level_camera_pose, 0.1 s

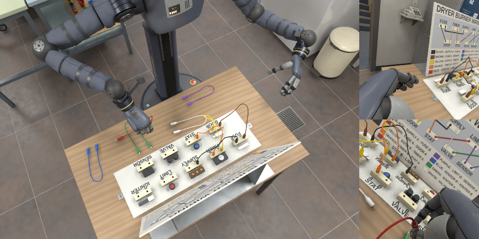R -175 1018 489, 11 99 -4, 65 -10 -76, 0, tips 14 36 124, 16 59 126, 6 44 68, -10 41 60, -22 40 55. L 380 991 690, -76 59 -27, -27 9 96, 96, tips 15 12 123, 21 -106 124, 4 -106 125, -13 -107 122, -28 -104 102. Camera 1131, -4 89 46, 100 4 0
R456755372511599496565490424000t500500500i500500500m500500500r500500500l500500500 L595748423424559473473509596096t500500500i500500500m500500500r500500500l500500500

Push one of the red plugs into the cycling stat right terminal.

R462753373520598506559492420000t501505499i500496499
